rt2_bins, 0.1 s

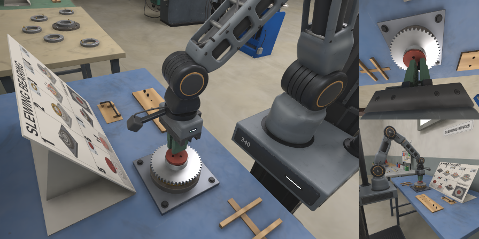R 428 -77 102, 0 0 -100, 0 -100 0, 9. Base. Camera 652 214 482, -47 -61 -63, -83 55 8

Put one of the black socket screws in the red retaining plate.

0 129 128 128 128 128 128 239 128 128 128
